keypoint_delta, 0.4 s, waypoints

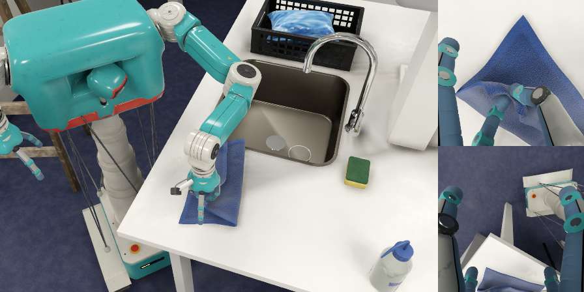R -482 760 620, 0 100 1, 46 0 89, 126, tips 0 -73 123, 72 0 123, 0 72 123, -72 0 123. L -43 950 655, 0 100 0, -99 0 11, 2, tips 0 6 124, 76 0 122, 0 -9 123, -76 0 122. Camera 1923, 0 75 67, 100 0 0

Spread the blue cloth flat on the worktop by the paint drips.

R500500500 L480535491504501499495501500t500484490i500500500m500523485r499500500
